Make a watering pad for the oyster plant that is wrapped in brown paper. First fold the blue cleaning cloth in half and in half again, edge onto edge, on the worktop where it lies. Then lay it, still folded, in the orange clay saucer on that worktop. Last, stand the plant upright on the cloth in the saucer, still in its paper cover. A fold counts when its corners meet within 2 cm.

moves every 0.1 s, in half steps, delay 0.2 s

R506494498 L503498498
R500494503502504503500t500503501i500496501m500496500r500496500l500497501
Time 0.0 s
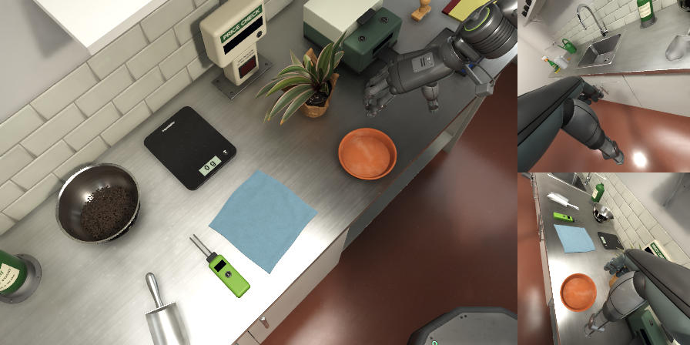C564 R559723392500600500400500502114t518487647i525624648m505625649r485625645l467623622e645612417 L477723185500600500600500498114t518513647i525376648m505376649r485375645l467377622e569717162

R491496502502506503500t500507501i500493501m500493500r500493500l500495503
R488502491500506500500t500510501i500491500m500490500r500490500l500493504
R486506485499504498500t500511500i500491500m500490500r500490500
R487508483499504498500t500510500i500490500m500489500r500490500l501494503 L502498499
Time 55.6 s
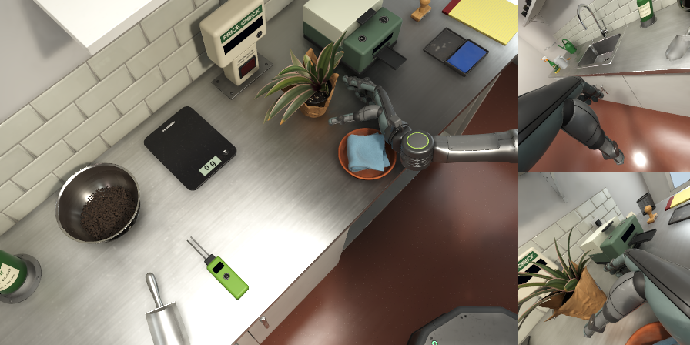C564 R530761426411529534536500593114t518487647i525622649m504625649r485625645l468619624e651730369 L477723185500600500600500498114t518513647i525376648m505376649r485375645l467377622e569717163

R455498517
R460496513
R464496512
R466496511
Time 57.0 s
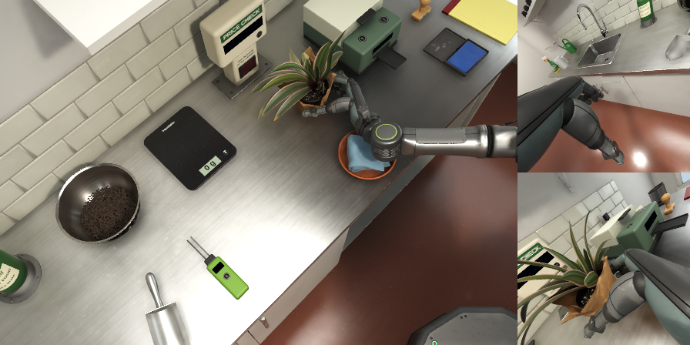C564 R515760432411529535536500593114t517486646i525619650m504622649r485623645l467616626e633729371 L477723185500600500600500498114t518513647i525376648m505376649r485375645l467377622e569717163

Rm500494501r500496500
Rm500495500r500495500
Rm500496500r500496500l500496501
Rm500495500r500495500l500493502
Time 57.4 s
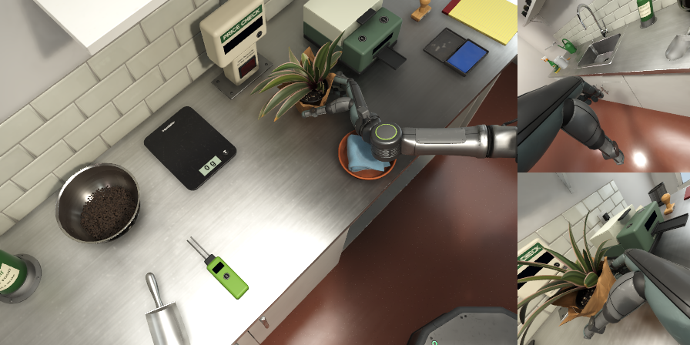C564 R515760432411529535536500593113t517486646i524619650m504614649r485617645l467611628e633729371 L477723185500600500600500498114t518513647i525376648m505376649r485375645l467377622e569717163

Rm500495500r500495500l500491501
Rm501500500r500495500l500493501
Rt500507502i500501500m500499500r500501500l500509498
Rt500514504i500498501m500498500r500502500
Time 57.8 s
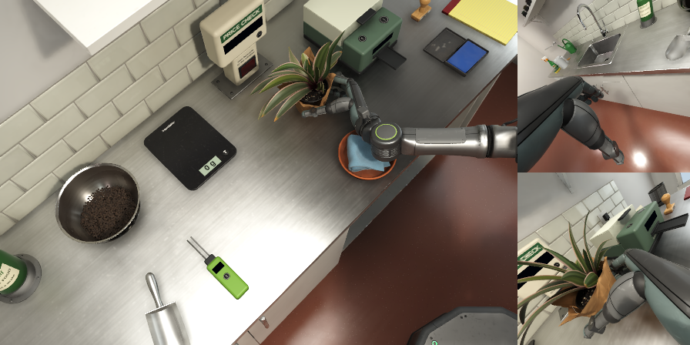C564 R515760432411529535536500593110t517486646i524618650m504609649r485611645l468603630e633729371 L477723185500600500600500498114t518513647i525376648m505376649r485375645l467377622e569717163

Rt501518504i500495501m500495499
Rt501513503m500494500
Ri500495501m500492500r500499500l500499500
Rt499504501i500497500m500497500r500498500
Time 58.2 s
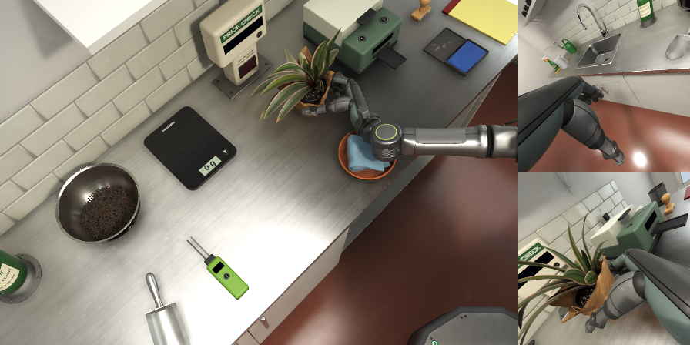C564 R515760432411529535536500593099t518496649i524616651m505609649r485611645l467612628e633729371 L477723185500600500600500498114t518513647i525376648m505376649r485375645l467377622e569717163

Rt499505501i500497500l500499501
Rr500498500
Ri501501499
Ri501502499
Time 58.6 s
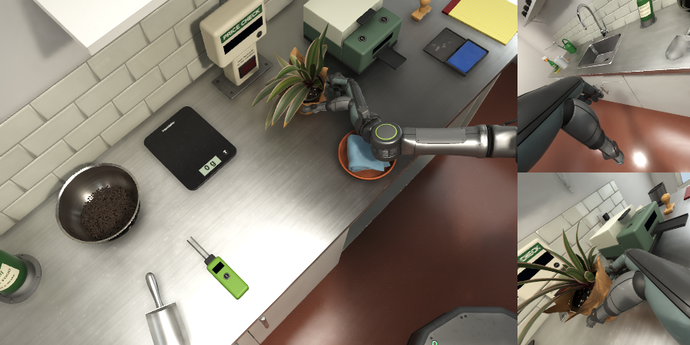C564 R515760432411529535536500593087t518501650i524608652m505603649r485610645l467611628e633729371 L477723185500600500600500498114t518513647i525376648m505376649r485375645l467377622e569717163

hold
Ri500501499
Ri500501499
Ri500501499
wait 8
Rm500499500
hold
Rl499501500
Ri501501499
Ri501501499
Rt499506501i501500499m500499500
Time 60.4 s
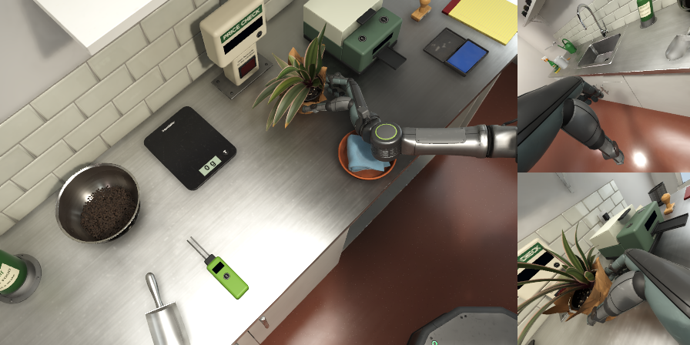C564 R515760432411529535536500593084t517503651i524607653m505602649r485609645l468609629e633729371 L477723185500600500600500498114t518513647i525376648m505376649r485375645l467377622e569717163

R503490498t499508501i500500499
R503482498i500500499
R503474498i500499499
R502472499t502507501i500499499m500499500r500499500
R502472499t503507501i500499499
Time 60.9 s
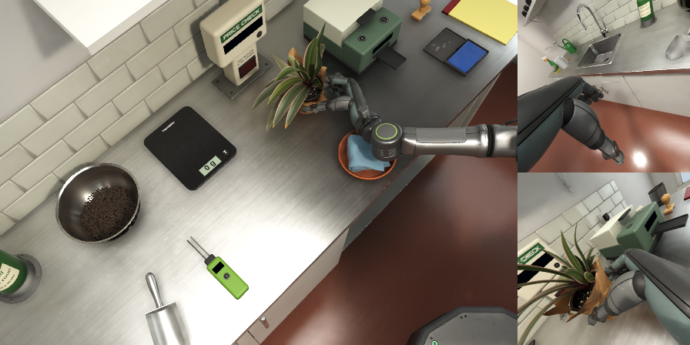C564 R515760432411529535536500593083t516504651i524606653m505602649r485609645l467610629e634728371 L477723185500600500600500498114t518513647i525376648m505376649r485375645l467377622e569717163

R502472499t504507501i500500499m500498500
Rt503507501i500500499r500499500
Ri500501499l500499500
Rt500503500i500503498
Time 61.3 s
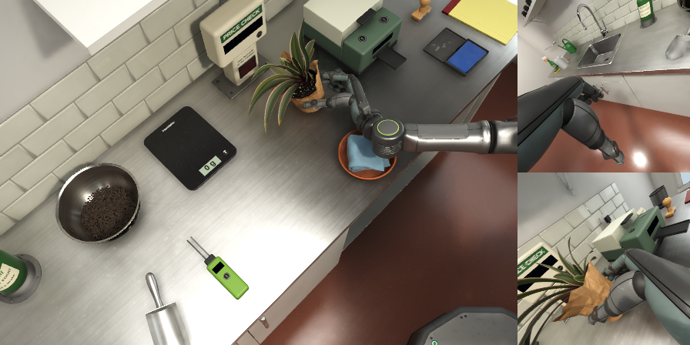C564 R515756432411529535536500593080t516505651i524604653m505602649r485608645l467610629e635727373 L477723185500600500600500498114t518513647i525376648m505376649r485375645l467377622e569717162

Rt500502500i501507498m500501500r500499500
Rt500502500m500500499
Rt500484496i501515497m500497500r500497500l500494501
Rt500485496i500509497m500495500r500495500l500491501
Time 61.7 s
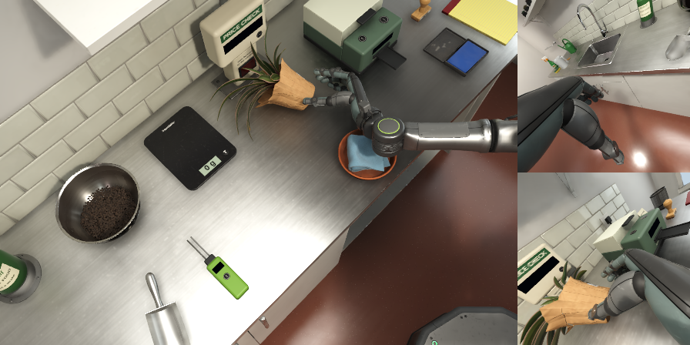C564 R515754432411529535536500593073t518511652i524604652m505600649r485607645l467608629e635727373 L477723185500600500600500498114t518513647i525376648m505376649r485375645l467377622e569717163

Rt500489497i500503498r500495500
Rt500500499m500495500r500495500l500495500
Rt500505500i500494500m500496500r500495500l500495500
Rt500505500i500494500m500495500r500495500l500495500
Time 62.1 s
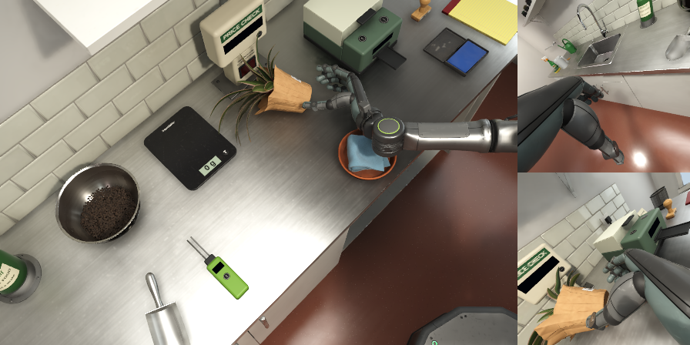C564 R515754432411529535536500593090t518498648i525614649m505596649r485602645l467600630e635727373 L477723185500600500600500498114t518513647i525376648m505376649r485375645l467377622e569717163

Rt500505500i500494500m500496500r500495500l500494500
Rt500505500i500494500m500496500r500495500l500494500
Rt500505500i500494500m500496500r500495500l500494500
Rt500505500i500494500m500496500r500495500l500494500
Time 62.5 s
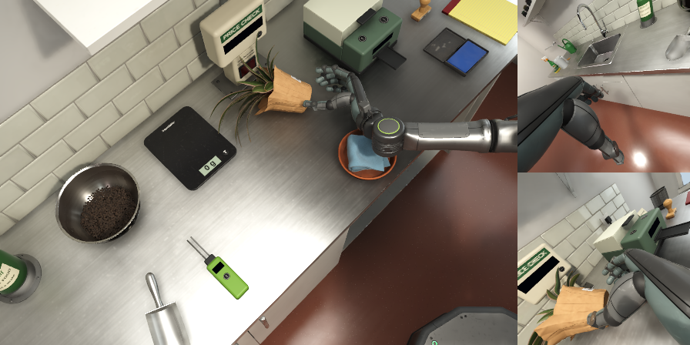C564 R515754432411529535536500593078t518503648i525607649m505590649r485596645l467594630e635727373 L477723185500600500600500498114t518513647i525376648m505376649r485375645l467377622e569717163

Rt500506500i500494500m500496500r500495500l500495500
Rt500506500i500495500m500496500r500495500l500495500
Rt500506500i500495500m500496500r500495500l500495500
Rt500506500i500495500m500496500r500495500l501495500
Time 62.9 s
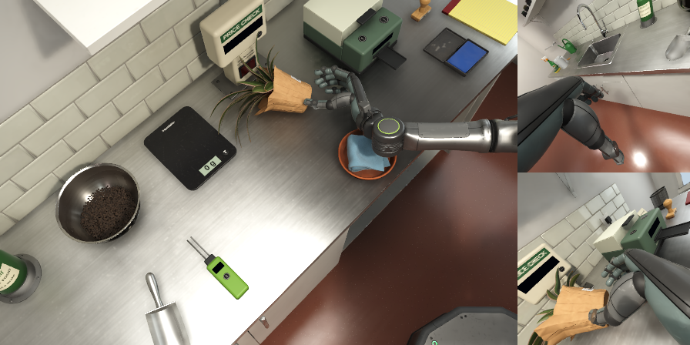C564 R515754432411529535536500593065t518510648i525600649m505585649r485590645l467586630e635727373 L477723185500600500600500498114t518513647i525376648m505376649r485375645l467377622e569717163

Rt500506500i500495500m500496500r500495500l501495500
Rt500506500i500495500m500496500r500495500l500495500
Rt500506500i500495500m500496500r500495500l500495500
Rt500506500i500495500m500496500r500495500l500495500
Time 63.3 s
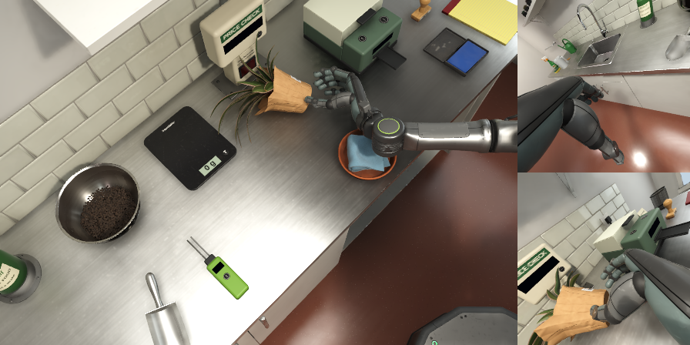C564 R515754432411529535536500593052t518517648i525593649m505580649r485583645l467579630e635727373 L477723185500600500600500498114t518513647i525376648m505376649r485375645l467377622e569717163

Rt500506500i500495500m500496500r500495500l500495500
Rt499506500i500495500m500496500r500495500l500495500
Rt499506500i500495500m500496500r500495500l500495500
Rt500506500i500495500m500496500r500495500l500495500
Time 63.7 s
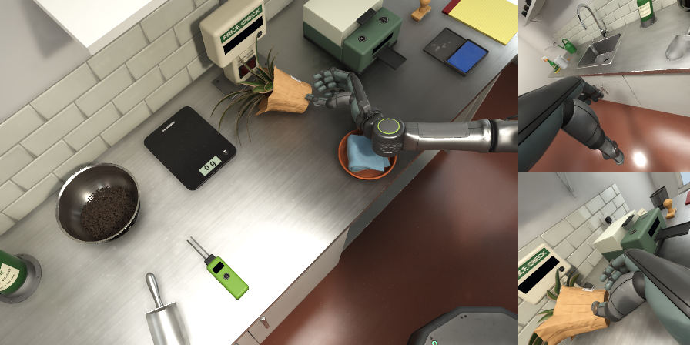C564 R515754432411529535536500593039t518525648i525587649m505575649r485577645l467573630e635727373 L477723185500600500600500498114t518513647i525376648m505376649r485375645l467377622e569717163

Rt500506500i500495500m500496500r500495500l500495500
Rt500506500i500495500m500496500r500495500l500496500
Rt500506500i500495500m500496500r500495500
Rt500507500i500495500m500496500r500495500
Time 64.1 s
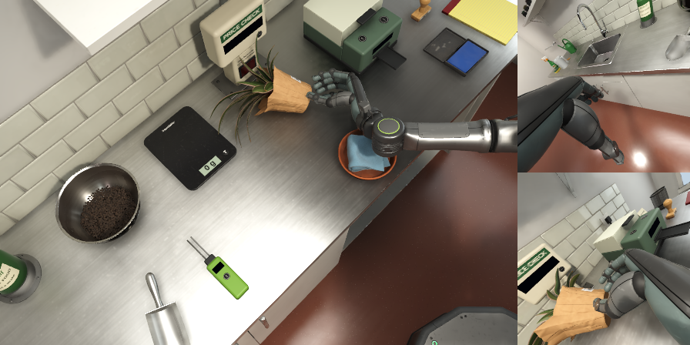C564 R515754432411529535536500593026t518532648i525580649m505570649r485570645l467566630e635727373 L477723185500600500600500498114t518513647i525376648m505376649r485375645l467377622e569717163

Rt499507499i500495500m500496500r500495500
Rt499507499i500495500m500495500r500496500
Rt499506500i500495500
Rt499505500i500495500m500497500
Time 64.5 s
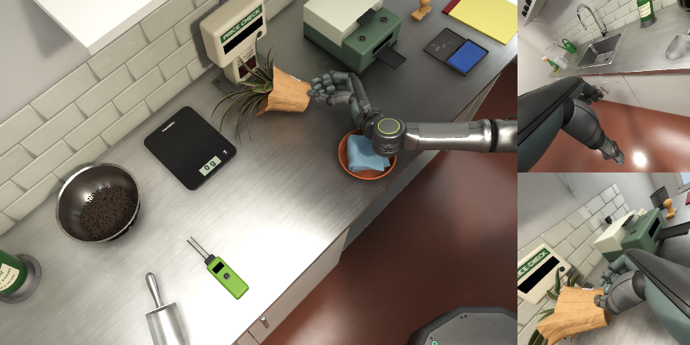C564 R515754432411529535536500593013t519538648i525574649m505565649r485564645l467564630e635727373 L477723185500600500600500498114t518513647i525376648m505376649r485375645l467377622e569717163

R503494500501498502500t499499500i500499500m500509500r500509500l500509500
R510474507507490510500t498494499i500504500m500511499r500509499l500510500
R518450517513480517500t498489499i500509500m500516500r500513500l500513500
R526434518515472523500t499488500i500511500m500513500r500513500l501510500
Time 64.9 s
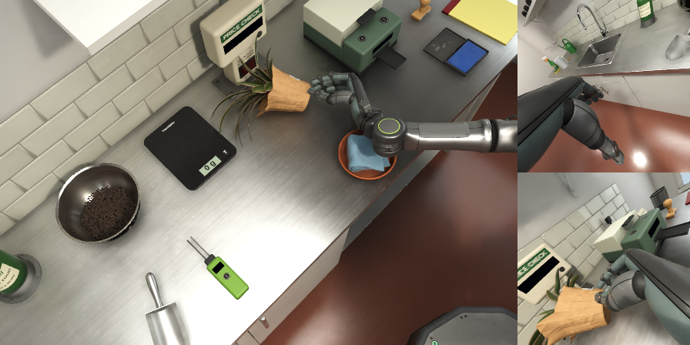C564 R515754432411529534536500593005t519543648i525569649m505563649r485564645l467566630e635727374 L477723185500600500600500498114t518513647i525376648m505376649r485375645l467377622e569717163

R530432513515466523500t500489500i500511500m500511501r500512500l500511500
R528438501512460519500t501490500i500511500m500510500r500512500l500513500
R524444492508458514500t501490500i500511500m500510500r500512500l500513500
R521454484506456508500t500489500i500511500m500511500r500512500l500512500
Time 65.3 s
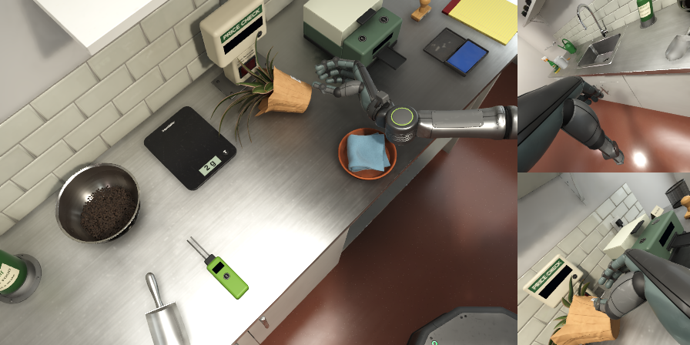C564 R518745435404516523523496597034t517530648i525581649m505582649r485580645l467581630e644723380 L477722185500600500600500498114t518513647i525376648m505376649r485375645l467377622e569717163

R518460481502454503500t500489500i500511500m500511500r500511500l500510500
R517468479499454496500t500489500i500510500m500511500r500511500l501507500
R517474479497456490500t500489500i500510500m500510500r500511500l500510499
R517478479495458484500t500489500i500511500m500510500r500511500l500511498
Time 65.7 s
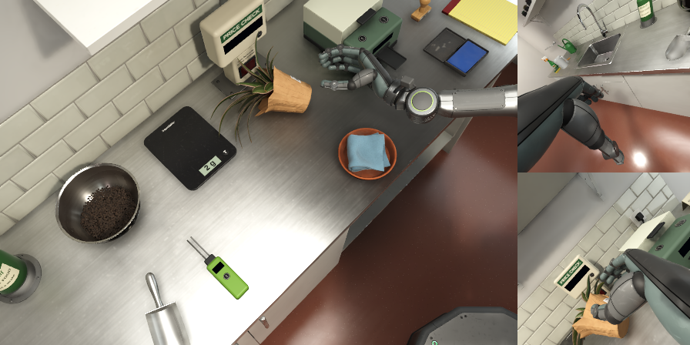C564 R521736432400509497497492600061t518517648i525595649m505595649r485595645l467598630e655714389 L477723185500600500600500498114t518513647i525376648m505376649r485375645l467377622e569717162

R513480480494460479500t500489500i500511500m500511500r500510500l500511497
R509480483496462475500t500489500i500511500m500511500r500510500l500509497
R505480486498464474500t500489500i500510500m500511500r500510500l500508496
R503480488497472477500t500490500m500510500r500510500l499508496
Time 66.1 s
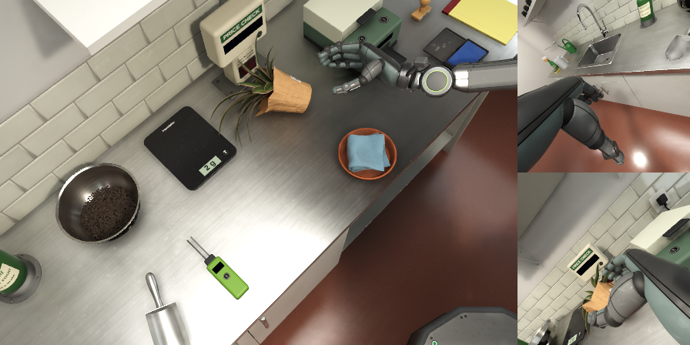C564 R524733427406517472471497596088t518503648i525609649m505609649r485610645l467612628e661702398 L477722185500600500600500498114t518513647i525376648m505376649r485375645l467377622e569717162

R502484493498480481500t500492499i500506500m500509500r500509500l499508496
R500488497499486486500i500505499
R500488500499488486500i500504499
R499486498500490487500
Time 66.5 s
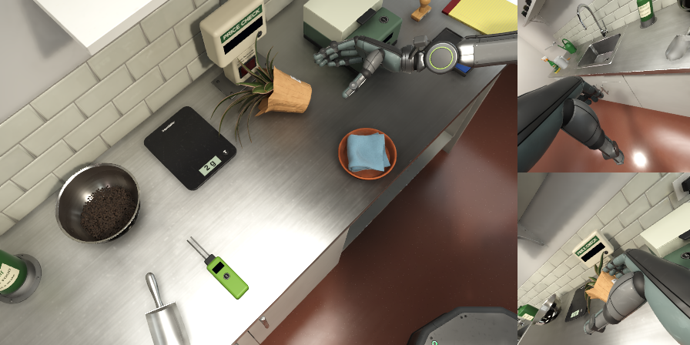C564 R525731424415528455454504589114t518489647i525620649m505622649r485623645l467620624e661691406 L477723185500600500600500498114t518513647i525376648m505376649r485375645l467377622e569717162

R498478497501486482500
R492468496501480474500
R488456497503474468500
R483448498503472465500
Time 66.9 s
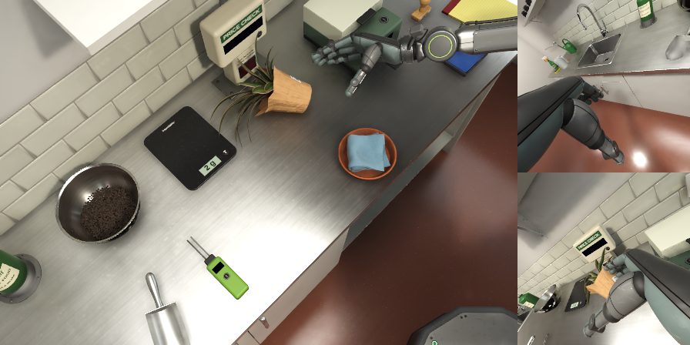C564 R524729424422535448448509585114t517487647i525624648m505625649r485625645l466623622e659686409 L477723185500600500600500498114t518513647i525376648m505376649r485375645l467377622e569717162

R480442497508472464500
R477440500510472464500
R478446504512476463500
R479456509515480461500
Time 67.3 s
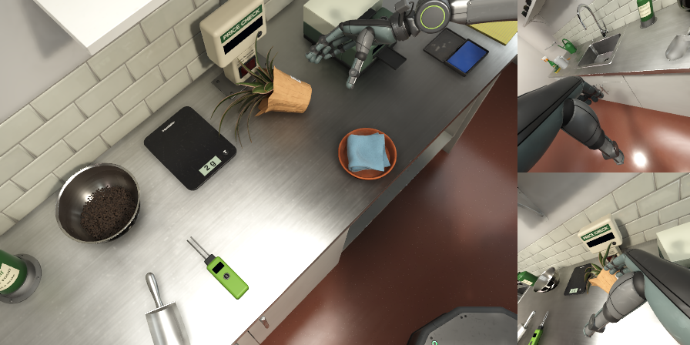C564 R522722424440550438438519576114t517487647i525624648m505625649r485625645l466623622e652673415 L477723185500600500600500498114t518513647i525376648m505376649r485375645l467377622e569717162

R478474514518488461500
R477490520521496461500
R477510523522504463500
R477524525522512463500
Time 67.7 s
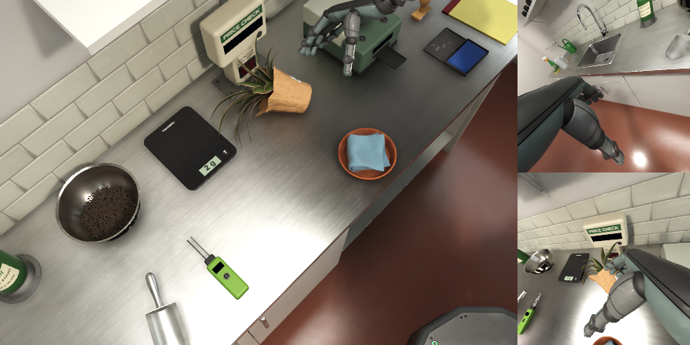C564 R519716425462567436434528570114t518487647i525624648m505625649r485625645l466623622e640666417 L477723185500600500600500498114t518513647i525376648m505376649r485375645l467377622e569717162

R475534524523518465500
R474538522524524469500
R473538518525526471500
R474536515526530475500
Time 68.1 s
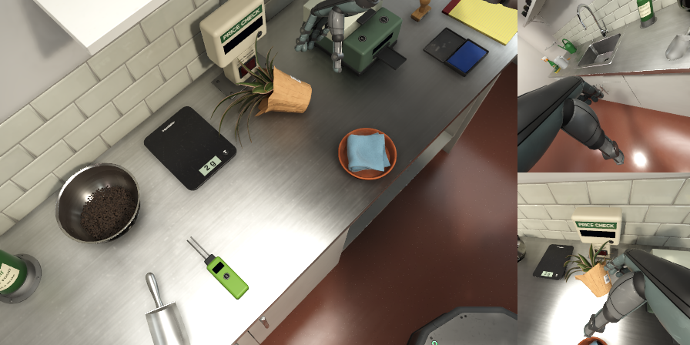C564 R515720431475581447445533577114t517487647i525624648m505625649r485625645l466623622e627671414 L477723185500600500600500498114t518513647i525376648m505376649r485375645l467377622e569717162

R472530509526532478500
R472524506525532481500
R471516502525534483500
R470512497526534485500
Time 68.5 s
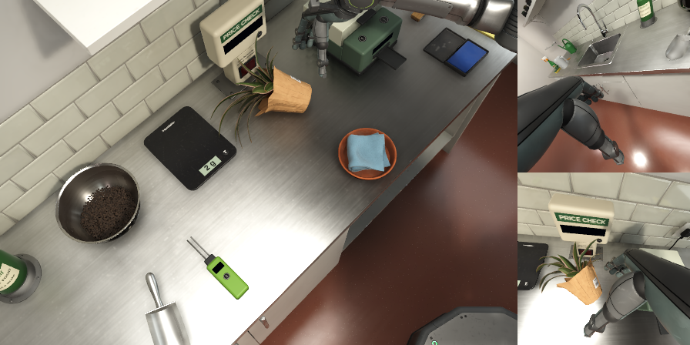C564 R510727435482591463465529589114t518487647i525624648m505625649r485625645l466623622e614680408 L477723185500600500600500498114t518513647i525376648m505376649r485375645l467377622e569717162

R470504493526536488500
R470498487527536489500
R472490483527536492500
R471486479528534494500
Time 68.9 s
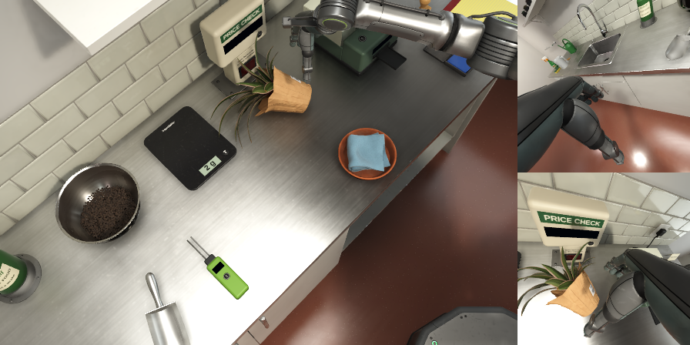C564 R505730437485597481487518598114t518487647i525624648m505625649r485625645l466623622e601687400 L477723185500600500600500498114t518513647i525376648m505376649r485375645l467377622e569717162

R478484481523526497500
hold
hold
hold
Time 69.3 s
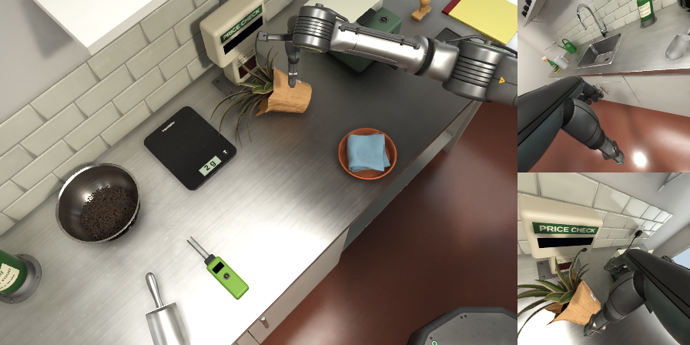C564 R500728435487599499508502600114t518487647i525624648m505625649r485625645l466623622e589691391 L477723185500600500600500498114t518513647i525376648m505376649r485375645l467377622e569717162

R503498498500500500500
R502500496
R499518496
R496544495
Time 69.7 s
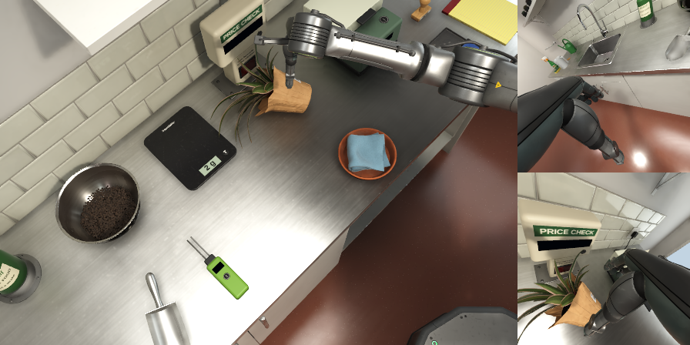C564 R500728435487599501510500599114t518487647i525624648m505625649r485625645l466623622e588691389 L477722185500600500600500498114t518513647i525376648m505376649r485375645l467377622e569717162

R495566496
R496576498
R496576498
R496572498
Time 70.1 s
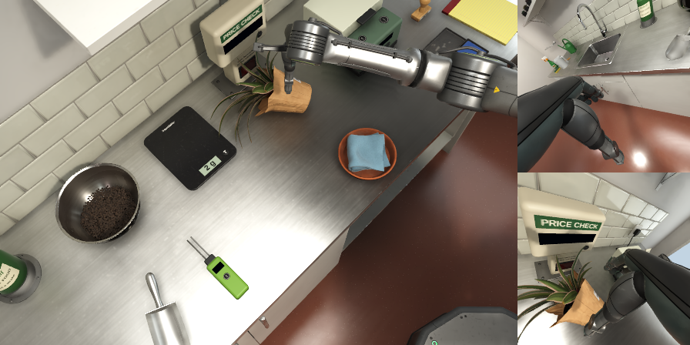C564 R499734435488599501510500599114t518487647i525624648m505625649r485625645l466623622e587694387 L477723184500600500600500498114t518513647i525376648m505376649r485375645l467377622e569717162

R496562498
R496550498
R498540497
R498536497
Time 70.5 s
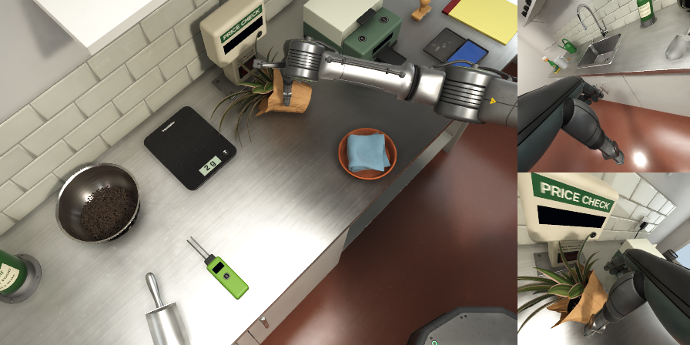C564 R498748435488599501510500599114t518487647i525624648m505625649r485625645l466623622e586698383 L477723185500600500600500498114t518513647i525376648m505376649r485375645l467377622e569717162

R499534498
R499534498
R499534498
R498534497
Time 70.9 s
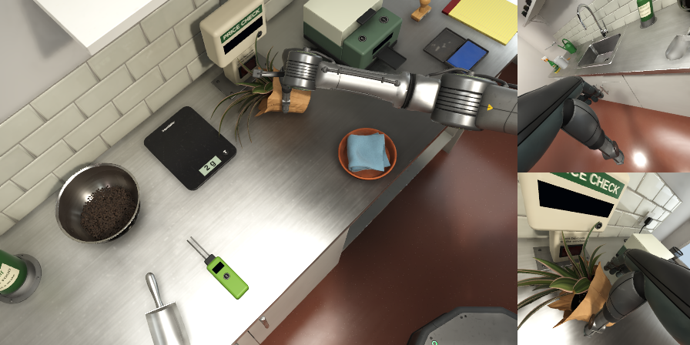C564 R497755435487599501510500599114t517487647i525624648m505625649r485625645l466623622e584699380 L477723185500600500600500498114t518513647i525376648m505376649r485375645l467377622e569717162

R499524498t501501500
R502512499
hold
R503498498
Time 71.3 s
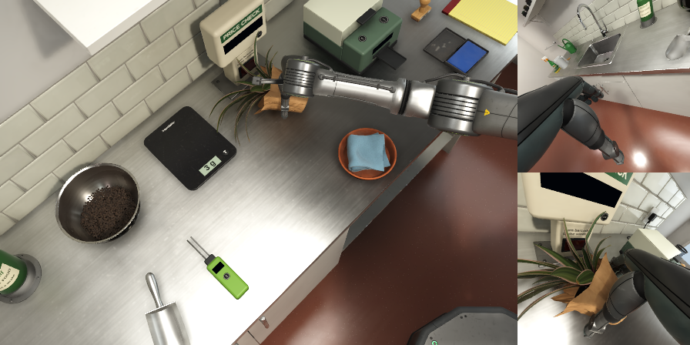C564 R496761435487599501510500599114t517487647i525624648m505625649r485625645l466623622e582700377 L477723185500600500600500498114t518513647i525376648m505376649r485375645l467377622e569717162

hold
hold
hold
hold
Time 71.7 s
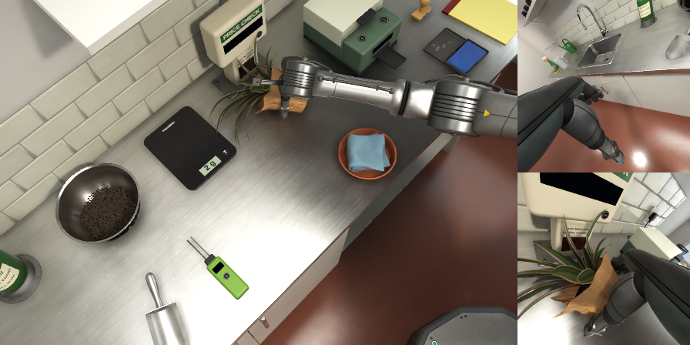C564 R496762435487599501510500599114t518487647i525624648m505625649r485625645l466623622e582700377 L477723185500600500600500498114t518513647i525376648m505376649r485375645l467377622e569717162

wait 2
Rt500503501i500498501m500499500
Rt500506502i500493501m500496500r500496500l500497502
Ri500493501m500495500r500495500
Rt500504501i501500500m500495500l500497502
Ri500502500m500495500r500496500l501498501
Rt500502500m500495500r500496500l501497502
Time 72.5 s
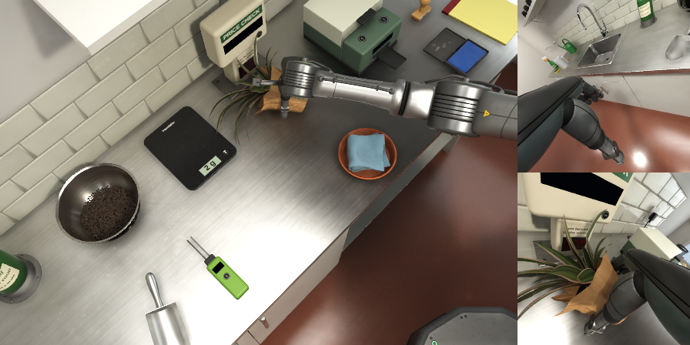C564 R496762435487599501510500599113t518489647i525619649m505621649r485622645l466621624e582700377 L477723185500600500600500498114t518513647i525376648m505376649r485375645l467377622e569717162

Rm500495500r500496500l500496502
Rm500495500r500496500
Rm500495500r500495500
Rm500495500r500495500l500496502
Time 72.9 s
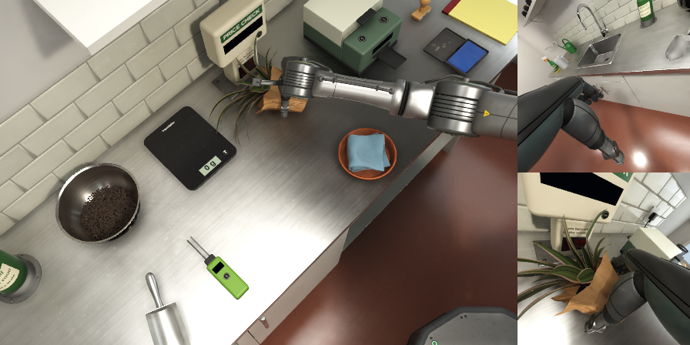C564 R496762435487599501511500599109t518491648i525621649m505615649r485617645l467617626e582700377 L477723185500600500600500498114t518513647i525376648m505376649r485375645l467377622e569717163

Rm500499500r500495500
Rt500510502i500496501m500499500r500499500l500498501
Rt500518503i500492502m500497500
Rt500522503i500489503m500495500
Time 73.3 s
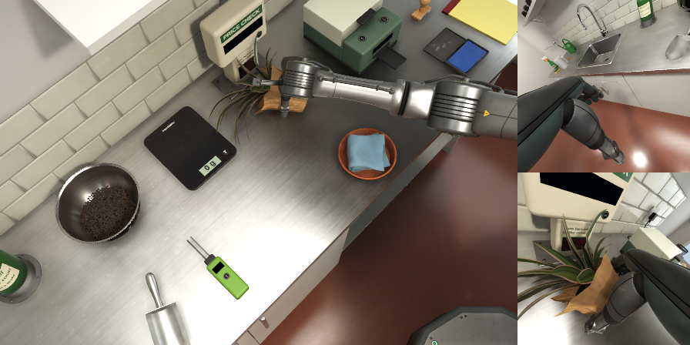C564 R496762435487599501510500599107t518491647i525621649m505611649r485611645l467612628e582700377 L477723185500600500600500498114t518513647i525376648m505376649r485375645l467377622e569717163

Rt500517502m500493500
Ri500490502m500492500
Ri499489502
Rt501513501
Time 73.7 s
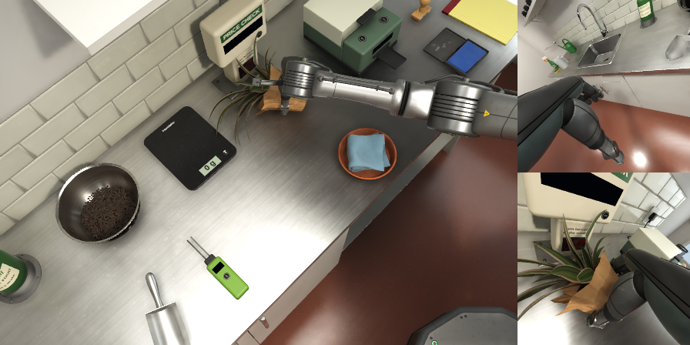C564 R496762435487599501511500599097t518501649i525619650m505611649r485611645l467612628e582700377 L477723185500600500600500498114t518513647i525376648m505376649r485375645l467377622e569717162

Rt501513501i500493501r500499500
hold
Rt500512500i500493500m500494499l501499500
hold
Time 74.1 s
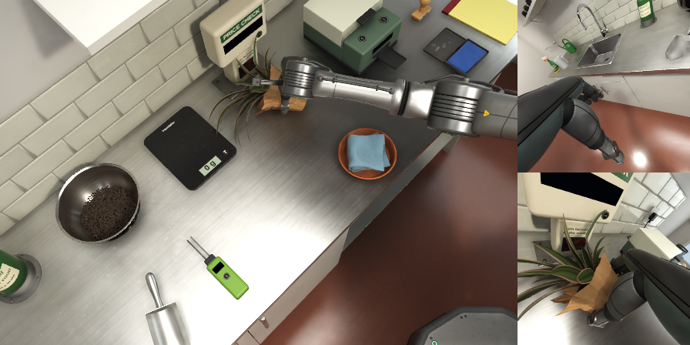C564 R496762435487599501510500599091t518503649i525614651m505608649r485611645l467612628e582700377 L477723185500600500600500498114t518513647i525376648m505376649r485375645l467377622e569717163

Rt500512500i500493500m500493499r500498500l500499501
Rt500513500i500492501m500493500r500497500l500498501
Rt500514500m500493500r500496500l500497501
Ri500492501m500493500l500497501
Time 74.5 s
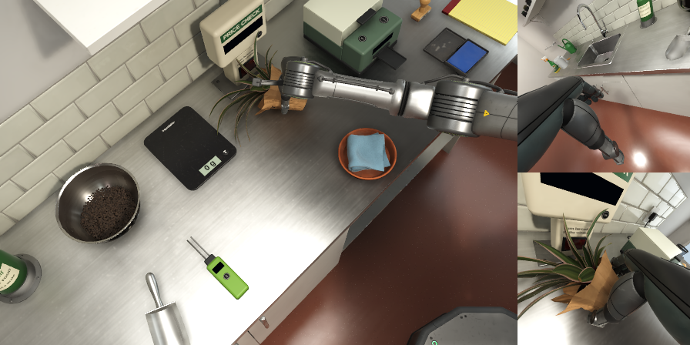C564 R496762435487599501510500599087t518504649i525612650m505606649r485610645l467611628e582700377 L477723185500600500600500498114t518513647i525376648m505376649r485375645l467377622e569717163

Ri500492500m500493500r500498500
Rt501513500
hold
Rt501515500m500492500r500499500l500501500
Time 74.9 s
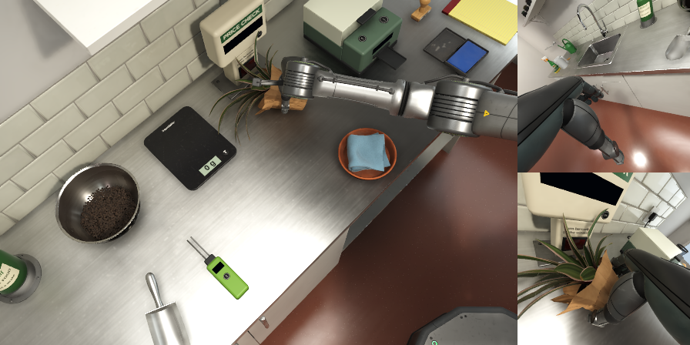C564 R496762435487599501510500599085t518506649i525611650m505605649r485606645l468605630e582700377 L477723185500600500600500498114t518513647i525376648m505376649r485375645l467377622e569717162

hold
Ri500492500m500492499r500498500
hold
hold
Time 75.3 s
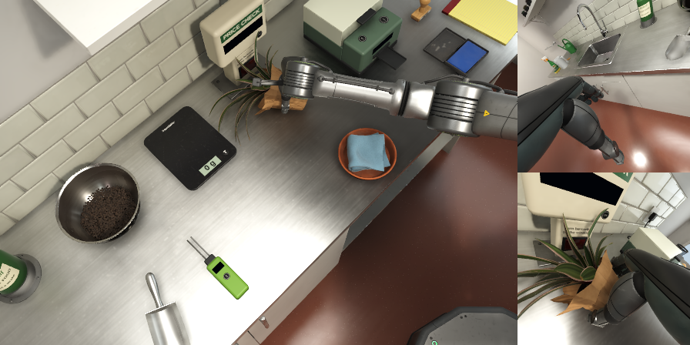C564 R496762435487599502510500599084t518506649i525610650m505605649r485605645l468606630e582700377 L477723185500600500600500498114t518513647i525376648m505376649r485375645l467377622e569717162

hold
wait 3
R503494498t501516500i500491501m500492500r500499500l500499500
hold
hold
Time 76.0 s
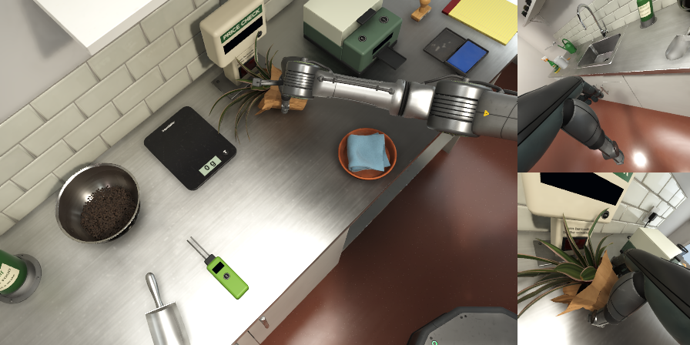C564 R496762435487599501510500599083t518506649i525610649m505604649r485604645l467606630e582700377 L477723185500600500600500498114t518513647i525376648m505376649r485375645l467377622e569717162

hold
hold
hold
R508486497500500510500t501518499m500492499
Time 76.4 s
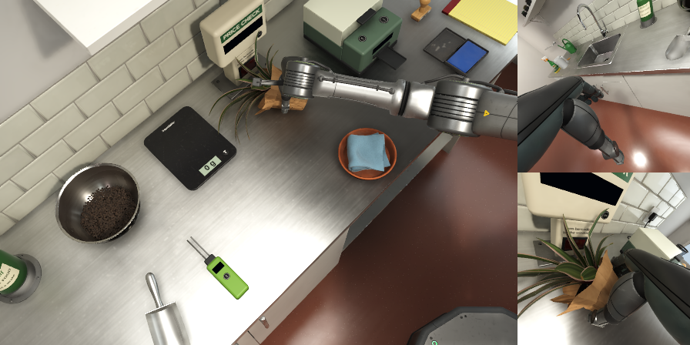C564 R496762435487599501510500599083t518506649i525609650m505604650r485603645l468605630e582700377 L477723185500600500600500498114t518513647i525376648m505376649r485375645l467377622e569717162

R515478496502500519500t501519499i500490500
R523472497502500526500m500491499l500499500
R525468496503500530500i500489500r500499500
R529466495503502533500
